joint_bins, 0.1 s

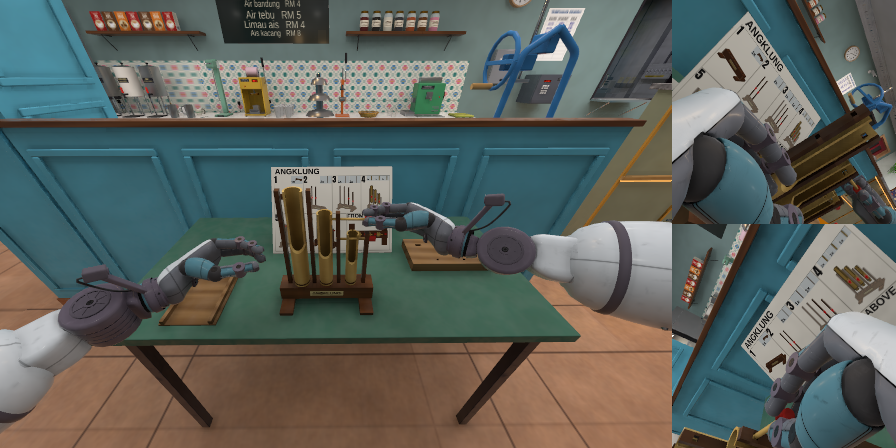R joints 129 68 -107 124 122 7 59, 693 -79 255, 1 100 -3, 98 -1 -18, 2, tips 21 47 152, 34 68 154, 8 70 154. L joints 38 68 -16 127 142 -13 13, 618 176 203, 1 -100 -1, -100 -1 0, 20, tips 21 -38 153, 30 -78 154, 5 -78 155. Torso joints 293. Base. Head 0 33. Camera 263 0 523, 84 0 -55, 0 -100 0

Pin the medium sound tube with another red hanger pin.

130 127 126 128 130 129 127 0 128 128 128 128 128 128 128 128 128 128 128 128 128 128 128 128 43 128 128 128 128 128 128 128 128 128 128 128 128 128 128 128
